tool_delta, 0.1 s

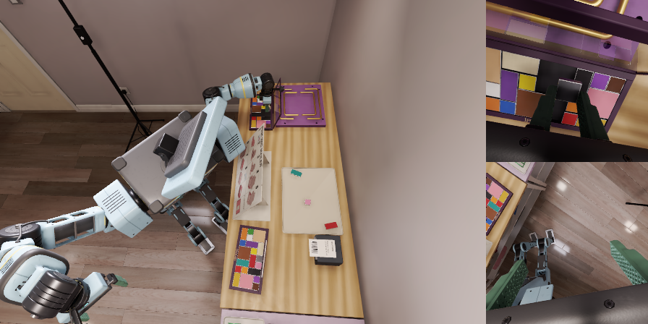R -438 780 42, 0 100 0, -73 0 -69, 110. L 55 1231 1105, 0 100 -1, -5 -1 -100, 28. Base. Camera 1310, -6 86 51, 100 7 0

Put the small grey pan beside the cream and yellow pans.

R500500500 L503476529501500500495 B500500500
